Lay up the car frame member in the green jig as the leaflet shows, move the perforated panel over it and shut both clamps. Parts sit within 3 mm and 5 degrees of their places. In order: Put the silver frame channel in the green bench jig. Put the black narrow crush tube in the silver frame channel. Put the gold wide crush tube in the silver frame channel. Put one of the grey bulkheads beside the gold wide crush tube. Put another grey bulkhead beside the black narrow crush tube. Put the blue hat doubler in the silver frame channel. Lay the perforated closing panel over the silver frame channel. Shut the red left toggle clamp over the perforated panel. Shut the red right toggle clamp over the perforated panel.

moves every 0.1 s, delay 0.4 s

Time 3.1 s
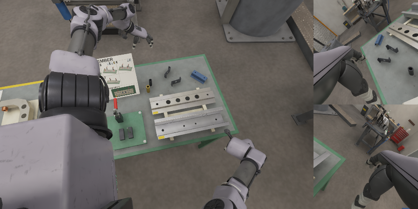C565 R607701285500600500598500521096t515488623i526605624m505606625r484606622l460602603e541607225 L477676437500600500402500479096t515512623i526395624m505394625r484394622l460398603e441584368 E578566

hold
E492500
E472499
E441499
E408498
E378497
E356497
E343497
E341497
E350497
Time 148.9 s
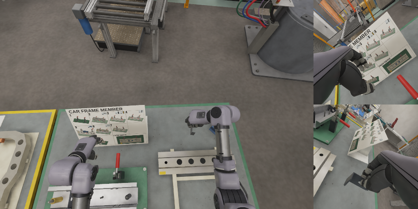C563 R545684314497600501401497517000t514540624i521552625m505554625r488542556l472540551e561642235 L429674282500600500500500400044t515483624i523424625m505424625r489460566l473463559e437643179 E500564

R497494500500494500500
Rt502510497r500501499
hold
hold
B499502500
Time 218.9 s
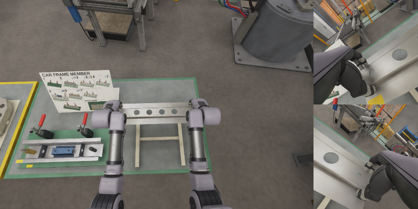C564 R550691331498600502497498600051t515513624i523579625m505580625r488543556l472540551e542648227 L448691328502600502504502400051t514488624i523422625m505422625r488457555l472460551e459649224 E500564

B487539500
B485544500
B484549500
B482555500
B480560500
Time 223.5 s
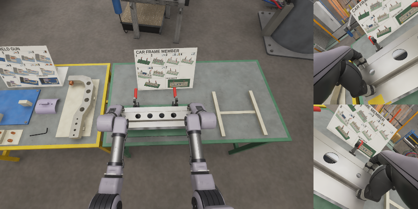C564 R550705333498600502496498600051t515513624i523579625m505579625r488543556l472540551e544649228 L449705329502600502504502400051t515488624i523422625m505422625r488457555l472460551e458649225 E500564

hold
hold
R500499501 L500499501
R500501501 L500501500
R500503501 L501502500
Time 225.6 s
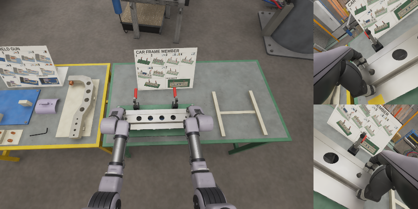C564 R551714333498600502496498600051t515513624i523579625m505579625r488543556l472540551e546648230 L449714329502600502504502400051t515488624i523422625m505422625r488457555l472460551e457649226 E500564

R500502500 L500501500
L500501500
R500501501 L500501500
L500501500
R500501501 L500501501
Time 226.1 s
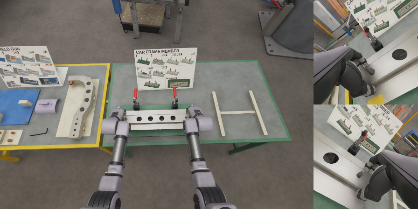C564 R551716333498600502496498600051t515513624i523579625m505579625r488543556l472540551e546648230 L449716329502600502504502400051t515488624i523422625m505422625r488457555l472460551e457649226 E500564

R500501500 L500501500
R500498501 L500498501
R500498500
hold
hold
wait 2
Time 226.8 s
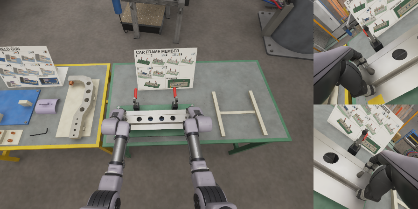C564 R547719332498600502497498600051t515513624i523579625m505579625r488543556l472540551e542650230 L445719330502600502503502400051t515488624i523422625m505422625r488457555l472460551e452651227 E500564

Rt502525495i499488499m500489498 L500499500t502475495i499512498m500512497
R500501501t501512499i500494500m500495500 L500501500t501488499i500506500m500506499
Rt500499500i500500499m500499500 Lt500501500i500501500m500501500
Ri500501500m500501500 Li500499500m500499500
hold
Rt500501500i500501500m500502500 Lt500499500i500499500m500499500
Rt500499500i500502500m500502500 Lt500501500i500498500m500498500
Rt500495500i500505500m500505500r500500501l500500501 Lt500504500i501494500m500494500r500501501l500500501
Rt500494500i501506500m500506500r500499505l500499504 Lt500506500i501492500m500492500r500501505l500501504
Rt500494500r500497506l501497505 Lt501506500i501494500m500494500r500503506
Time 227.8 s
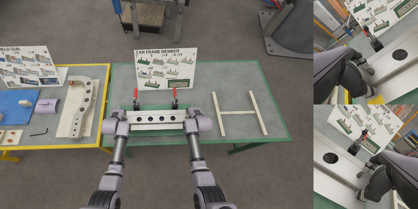C564 R547719332498600502497498600056t515510624i524581625m505581625r488543556l472540551e542650230 L445719330502600502503502400055t515490624i523420625m505420625r488457555l472460551e452651227 E500564

Rr500498507l501498506 Lr500503507l500501504
Rr500499505 Lr500501505l500501504
Rr500500504l500500503 Lr500500504l500501504
Rt501500500 Ll500501503
Rt501501500 Lt500499500r500500502l500501502
R500501499t501502500 L500500499
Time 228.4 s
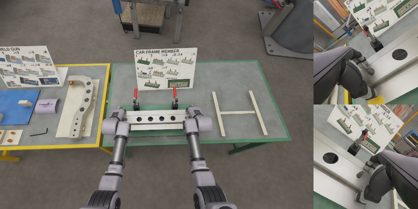C564 R547719333498600502497498600068t515504624i524587625m505587625r489540563l473538557e542650230 L445719330502600502503502400069t515496624i524413625m505412625r489461562l473461555e452651227 E500564

R500501498l500500501 Lt500498500
Rt500502500 L500501499
Rt500502500
Lt499498500
Rt500502500
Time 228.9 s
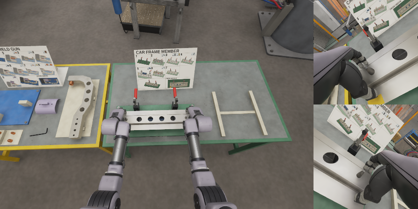C564 R547719332498600502497498600067t515505624i524587625m505587625r489540566l473538559e542650230 L445719329502600502503502400069t515496624i524413625m505412625r489460566l473463559e452651227 E500564

R500499500 L500499500t499498500
R500497500t500502500 L500498500t499497500
R500494500 L500495500t500498500
R499492500t499500500 L500493500
R499489500500499500500t500499500 L500490500500501500500t501500500
R500486500500496500500 L500488500500504500500
R501485500501492499500 L500487500500508501500
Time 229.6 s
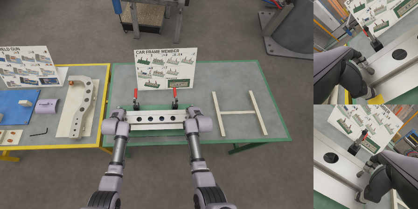C564 R551716333498600502496498600065t515507624i524587625m505587625r489540566l473538560e546648230 L449716329502600502504502400066t514493624i524413625m505412625r489460566l473463559e457649226 E500564

R501485500501487499500 L500487500501513502500
R500485500501483499500 L501487500502517501500
R500485501501482498500 L501487500501519501500
R499485500501482498500 L500487500501518501500
R498485500501482499500 L500486500501518502500
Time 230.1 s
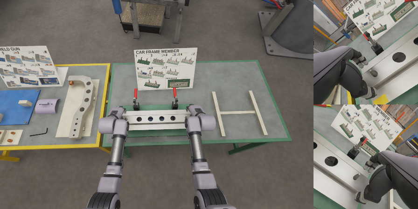C564 R547711332499600503486497599066t515506624i524587625m505587625r489540566l473538560e542651228 L445712329501600502493503400066t515493624i524413625m505412625r489460566l473463559e452651225 E500564

R498485498501482499500 L501486499501518501500
R497486497501482499500 L502487498501518501500
R494487496501482499500 L502487497501517501500
R492488496501482499500 L504487497501518501500
R491490495501482499500 L505488496501518501500
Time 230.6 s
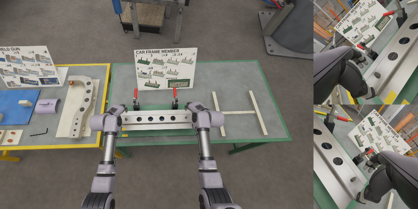C564 R547703332501600505455496589066t515506624i524587625m505587625r489540566l473538560e547651229 L446705329499600505460504408066t515493624i524412625m505412625r489460566l473463559e446652226 E500564

R490492494501483499500 L505490495501518502500
R489493493501483499500 L507492494500517501500
R487494493501482499500 L508492494501518501500
R487496493501482499500 L508493494501518501500
R487497493501482499500 L509494492501518502500
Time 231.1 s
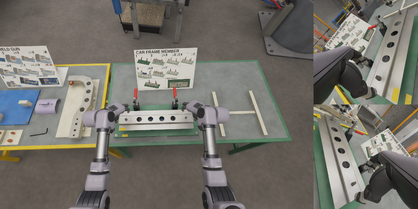C564 R542697329502600508429496570066t515506624i524587625m505587625r489540566l473538560e549650231 L448699327498600508433504426066t515493624i524412625m505412625r489460566l473463559e443651228 E500564

R488497493501483498500 L510495492501517502500
R488497493501483498500 L510497492500517501500
R487497492501482499500 L509497492500517501500
R486497493500482499500 L510497493501518501500
R487497493500483499500 L510496493501517501500
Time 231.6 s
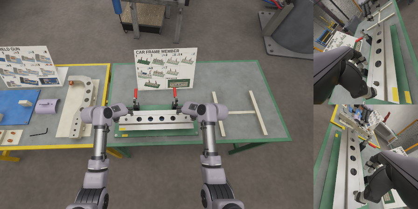C564 R536695326502599511410497543066t515506624i524587625m505587625r489540566l473538560e547649233 L453695323498599511413503451066t515493624i524412625m505412625r489460566l473463559e442651230 E500564

R488498493501484499500 L509497493501516501500
R490498494501486499500 L508497493500514501500
R491498495501488499500 L507498494500513501500
R493498497500490499500 L505498496500510501500
R495499496500493499500 L504499497500507501500
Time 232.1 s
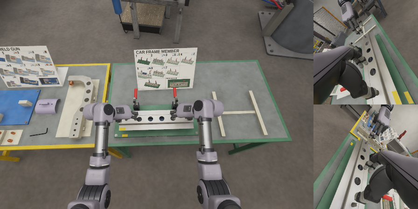C564 R529694322500599513401498514066t515506624i524587625m505587625r489540566l473538560e544648236 L457693320499599513402502480066t515493624i524412625m505412625r489460566l473463559e444650233 E500564

R497499498500496499500 L503499498500504501500
R499500499500498500500 L501500499500502500500
L500500500
R500500500
hold
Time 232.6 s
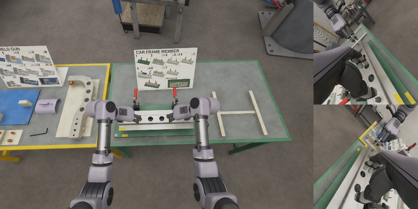C564 R526693320500599514400500498066t515506624i524587625m505587625r489540566l473538560e541647238 L460693317499599514400500497066t515493624i524412625m505412625r489460566l473463559e446649235 E500564

B503500500
B512500500
B526499500
B540499500
B551498500
B559498500
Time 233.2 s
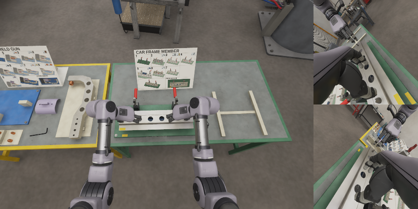C564 R526693320499599514400500497066t515506624i524587625m505587625r489540566l473538560e541647240 L460693318500599514400500497066t515493624i524412625m505412625r489460566l473463559e446649236 E500564

B563498500
B565499500
B565499499
B559498499
B551498500
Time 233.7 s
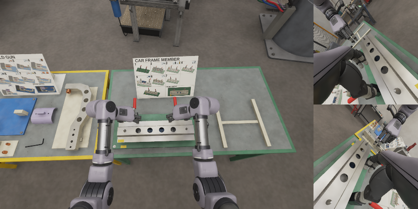C564 R533689329499599514400500496066t515506624i524587625m505587625r489540566l473538560e550643251 L468689326500599514400500496066t515493624i524412625m505412625r489460566l473463559e454646246 E500564

B541499500
B529499500
B515500500
hold
hold
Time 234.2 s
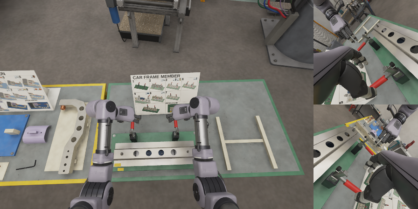C563 R530691330500599514400500497066t515506624i524587625m505587625r489540566l473538560e545645250 L464690328500599514400500497066t515493624i524412625m505412625r489460566l473463559e450647246 E500564

hold
hold
hold
hold
R500503500t500503500i500497500m500498500 L500503500t500498500i500502500m500502500
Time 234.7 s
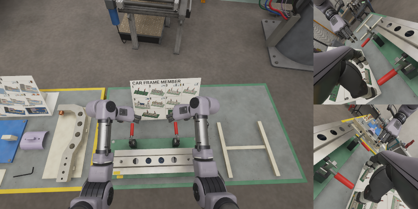C564 R528693318499599514400500495066t515506624i524587625m505587625r489540566l473538560e545647237 L463693314500599514400500495066t515493624i524412625m505412625r489460566l473463559e450649232 E500564

R500506499t500506500i499494500m500494500 L500507499t500494500i500505500m500506500
R500511498t500509500i499491500m500491500 L500511498t500491500i499508500m500509500
R500514498t500511500i499489500m500489500 L500514498t500489500i499510500m500511500
R500518499t500511500i499489500m500489500 L500517499t500489500i499511500m500511500
R500520499t500509500i500495500m500495500 L501520499t500499500i500501500m500502500
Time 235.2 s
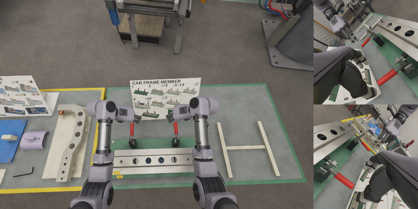C564 R528694318499599514400500495061t515509624i524584625m505585626r489540566l473538560e545647237 L463694315500599514400500495062t515492624i524414625m505414625r489460566l473463559e450649232 E500564

R500521498t500502500i500496500m500495500 L501522499t500489498i500506499m500506498r500500498l500500499
R500521498t500502500m500498500 L501522499t500501500i500503500m500503500r500499500l500500501
R500521499t500502499i500497500m500496499l500500499 L500521499t500497500i500505500r500500501
R500521500t499500500i500499500m500499500l500499500 L500521499t500495500i500503500m500502500r500500501l500499500
R500520500t500501500m500499500 L500521500t501483496i499508498m500507497r500500497l500500497
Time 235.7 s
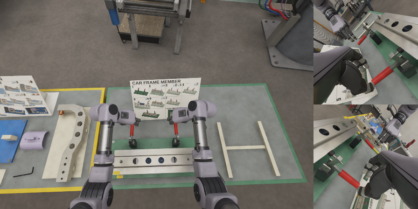C564 R528704318499599514400500495035t515522624i523572625m505572626r489540566l473538560e546648237 L463704314500599513400500495040t515480624i523425625m505426625r489460566l473463559e450650231 E500564

R500519499i500501500m500501500 L499519500t499500500i500501500m500500501r500500499l500500499
R500515500 L499515500t500505501i500498500m500498501r500500501l500500501
R501513499 L501514499t500509502i500496501
R501510500 L501511500t500504501r500500501l500500501
R500507500 L500507500t500501500
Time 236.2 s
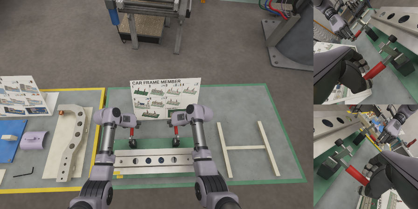C564 R528714317499599514400500495032t515523624i523570625m505570625r489540566l473537560e547647238 L463715314499599514400500495021t515469623i522434624m505433624r489460564l473462558e449649233 E500564

L500503501
R500501500 L500501501
hold
hold
Rt500501500i500499500m500499500 Lt500499500i500501500m500502500
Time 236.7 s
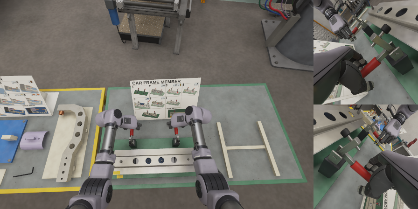C564 R528719317499599514400500495032t515523624i523570625m505570625r489540566l473537560e548646239 L463720314500599514400500495032t515477624i523430625m505430625r489460566l473462560e449649234 E500564

Rt500505500i500496500m500495500 Lt500495500i500505500m500505500
hold
Rt500504500i500496500m500495500 Lt500496500i500505500m500505500
Rt500504500i500496500m500495500 Lt500496500i500505500m500505500
Ri500496500m500495500 Lt500496500i500505500m500505500
Rt500504500i500496500m500495500 Li500505500m500505500
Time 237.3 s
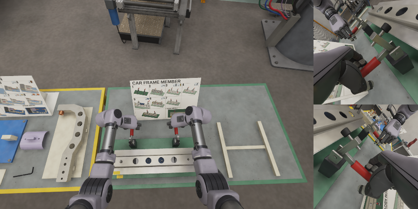C564 R528719317499599514400500495025t515527624i522567625m505567625r489540566l473537560e548647239 L463720314500599514400500495025t515473624i522433625m505434625r489460566l473462560e449649234 E500564

Rt500504500i500495500m500495500 Lt500496500i500505500m500505500
Rt500504500i500495500m500495500 Lt500496500i500505500m500505500
Rt500504500i500495500m500495500 Lt500496500i500505500m500505500
Rt500504500i500495500m500495500 Lt500496500i499505500m500505500
Rt500504500i500495500m500495500 Lt500496500i499505500m500505500
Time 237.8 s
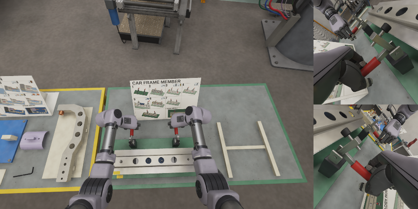C564 R528719317499599514400500495013t515532624i522562625m505559625r489540566l473537560e548647239 L463720314500599514400500495012t515468624i522440625m505441625r489460566l473462560e449649234 E500564

Rt500504500i500495500m500496500 Lt500496500i500505500m500504500
Rt500504500i500498500m500497500 Lt500496500
Rt500504500i500500499 Lt500493498i500505498m500503498r500500499l500500499
Rt500504499i500495499m500498499 Lt502482493i499512495m500507495r500500497l500500498
Rt501515494i499489496m500493496r500500498l500501498 Lt503472487i499516492m500512493l500500497
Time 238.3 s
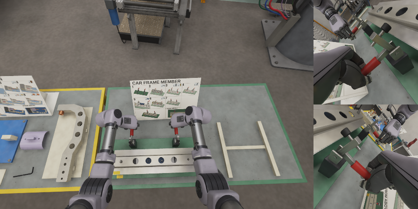C564 R528719317499599514400500495001t515538624i521555626m505552625r489540566l473537560e548647239 L463720314500599514400500495000t515463624i521447626m505448626r489460566l473462560e449649234 E500564

Rt503524489i499484494m500488493r500500497l500500497 Lt503474487m500510494r500500497
Rt503526487i499482492m500488493 Li499515493r500500497l500500498
Rr500500497l500500498 Lt503476489l500500498
Rr500500497l500500498 Lt503477489r500500497l500500498
Rl500500498 Lr500500497l500500498
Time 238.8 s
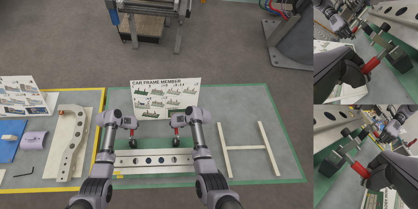C564 R527720320499599514400500497000t515542623i521553625m505548624r489540564l473538558e545647242 L462721317500599514400500496000t515458623i521449625m505455622r489460563l473462557e447649238 E500564

Rr500500497l500500498 Ll500499498
Rl500500498 Lr500499497l500499498
Ll500499498
Rr500501498l500501498 Ll500499498
Lr500499499
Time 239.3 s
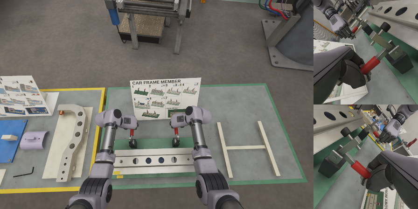C564 R527720320499599514400500497000t515543623i521553625m505547623r489540560l473537555e546647242 L461721317500599514400500496000t515458623i521449625m505455622r489460559l473462554e447649238 E500564

Lr500498499l500499499
Rm500490494r500501499l500501499 Ll500499499
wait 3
R501498500r500501499l500501499
hold
Li499515493
hold
hold
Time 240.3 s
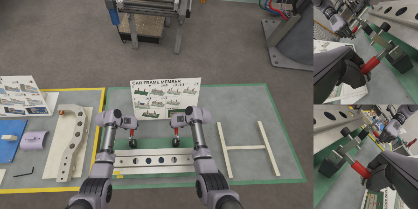C564 R528719317499599514400500495000t515543623i521553625m505547623r488542556l473539552e548647239 L463720314500599514400500495000t515458623i521449625m505455622r488457556l472460551e449649234 E500564

L502498500501500500500
R501498500501499499500 L503495499502499500500
R501496500502499499500 L503494498503499500500
R501495500504500500500 L503494498504500501500
R501494500505500500500 L503494498505500501500
R501493500505500500500 L503494498505500500500
R501493499505500500500 L504494498505500500500
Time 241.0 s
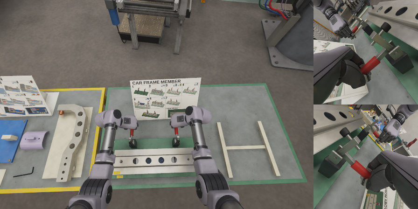C564 R528719317499599515400500495000t515543623i521553625m505546623r488543556l472540551e547647238 L463719314500599516400500494000t515458623i521449625m505455622r488457556l472460551e449649232 E500564

R501494499505500500500 L504494498505501500500
R501494499505500500500 L504494497505500500500
R501494499505500500500 L503494497505500500500
R501493498505500500500 L503494497505500500500
R501493498505499500500 L504494497505500500500
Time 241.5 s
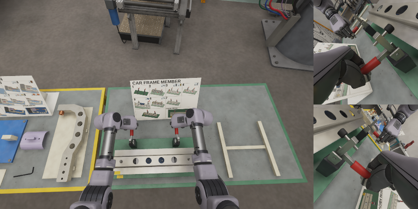C564 R528716317499597524400500495000t515543623i521553625m505546623r488543556l472540551e547649233 L463716314498597524400500494000t515458623i521450625m505455622r488457556l472460551e450651226 E500564

R501494498505499500500 L504494497505500500500
R501493497505500500500t503523489m500490493 L504494496505500500500
R501493497505500500500 L503494496505500500500
R501494497505500500500 L503494496505500500500
R501494497505500500500 L503494496505500500500i499515493
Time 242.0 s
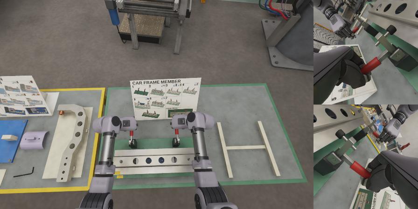C564 R528713317498595533400500495000t515543623i521553625m505546623r488543555l472540551e547651227 L463713313498594533400500494000t515458623i521450625m505455622r488457556l472460551e451653221 E500564

R501494497505500500500 L504494495506500500500
R501494497505499500500 L504494495506501500500
R501494496505499500500 L504495495505501500500
R501494496505500500500m500492495 L503495495505500500500
R501495496505500500500 L503495495505500500500
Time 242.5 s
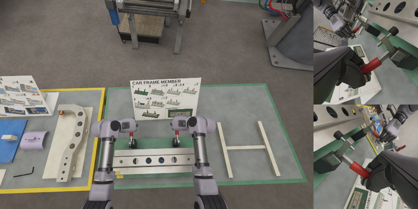C564 R528710316498591542400500495000t516543623i521553625m505545622r488543555l472540551e546653221 L463710312498591542400500494000t515458623i521449625m505455622r488457556l472460551e451654215 E500564

R501495496504500500500 L503495495505500500500
R501495496504500500500i499483493 L503495495505500500500
R501495495505500500500 L504495494505500500500
R501495495505500500500 L504496494505500500500
R501495495505500499500 L503496494505500500500
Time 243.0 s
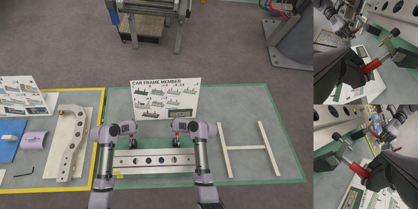C564 R528707315497587550400500495000t516543623i521553625m505545622r488543555l472540551e546654215 L463707311498586550400500495000t515458623i521450625m505455622r488457556l472460551e452655209 E500564

R501495495505499499500i499482492 L503496494505500500500
R501495495505499500500 L503496494505500500500
R501495495505500500500 L504496494505500501500
R501496495505500500500t502522490i499483492m500493496 L504496493505500501500
R501496494505500500500 L504496493505500500500
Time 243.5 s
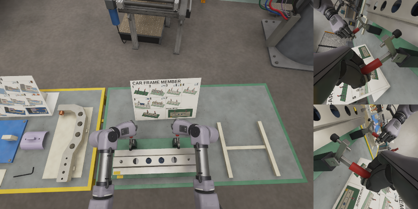C564 R528704313498582558400500495000t516543623i521553626m505545622r488543556l472540551e545654210 L463705309497581558400500495000t515458623i521450625m505455622r488457556l472460551e452655204 E500564

R501496494505500500500 L503497493505500499500
R501496494505500500500 L503497493505500500500i499515493
R501496494505500500500 L503497492505500500500
R501496494505500500500 L504497492505500500500
R501496493505499500500 L504497492505500500500
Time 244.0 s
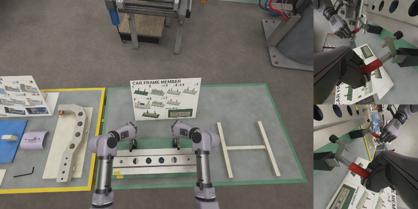C564 R529702311497576565400500495000t516543623i521552625m505545622r488543555l472540551e545655204 L463702307497575566400500495000t515459623i521450625m505455622r488457556l472460551e453655198 E500564

R501497493505500500500 L504497492505500500500
R501497493505500500500 L504498492505499500500t504477489
R501497493505500500500 L503498492505500500500
R502497493505500500500 L503498492505500500500
R501497493505500499500 L503498492505500500500
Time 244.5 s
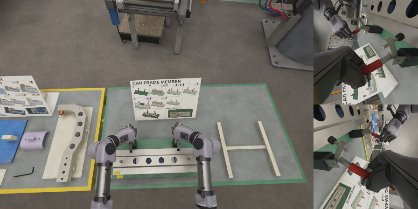C564 R529700309496569572400500495000t516543623i521552625m505544622r488543555l472540551e546654198 L463700305496569573400500495000t515459623i521450625m505455621r488457556l472460551e453655192 E500564

R501498493505500499500 L504499492506500500500
R501498493505499500500t501521490 L503499492506500500500
R501498493505499500500 L503499492505499500500
R501498492505500500500 L503499492505499500500
R501498493505500500500 L503499491505500500500
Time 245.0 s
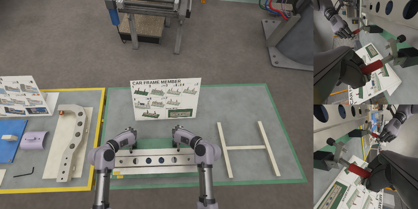C564 R529698306496562579400500495000t516543623i521553625m505544622r488543555l472540551e546654192 L464698302496561579400500495000t515459623i521450624m505456621r488457556l472460551e453654186 E500564

R501499493505500500500 L503499491505500501500
R501499493505500500500 L503499492505500501500
R502499492505500500500 L503499492505500500500
R502499493504500500500 L503500493504500500500
R501499495503500499500 L503500494503500500500t503477490
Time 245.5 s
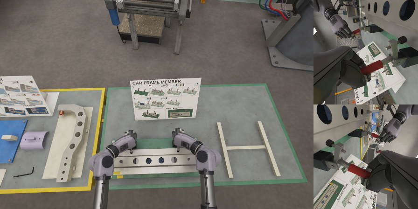C564 R529697303496554584400500495000t516543623i521553625m505544622r488543555l472540551e547653187 L464697299496553585400500495000t515459623i521450624m505456621r488457556l472460551e453653180 E500564

R501500497502500499500 L503500496502500500500
Rt501520491
hold
hold
R501500498
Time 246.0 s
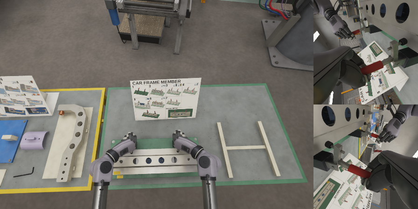C564 R529696301496547588400500495000t516544622i521553625m505544622r488543555l472540551e548653183 L464696297495546589400500495000t515459623i521450624m505456621r488457556l472460551e452652177 E500564

R501500495501500500500 L503501497501500499500
R501501493503500500500 L503501496502500499500
R501501492503500500500 L502501494503500500500
R502501492504500500500 L503501493503500500500
R501501492504500500500i499483492 L503501492504500500500
R501501493505500500500 L503501492505500500500i499515493
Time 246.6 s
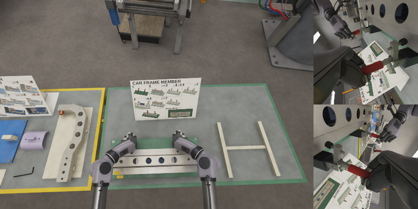C564 R529696300496545589400500495000t516543623i521553625m505544622r488543555l472540551e549652181 L464696297496544589400500495000t515459623i521450624m505456621r488457556l472460551e451652176 E500564

R501500495505500500500 L502500493505500500500t503475488i499513494
R501501495505500500500t503523489i499486494 L500500494505499500500
R501501494505500500500 L501501493504499500500
R501500494504500500500 L502501493504500500500
R500500493503500500500i499483493m500492495 L502501493
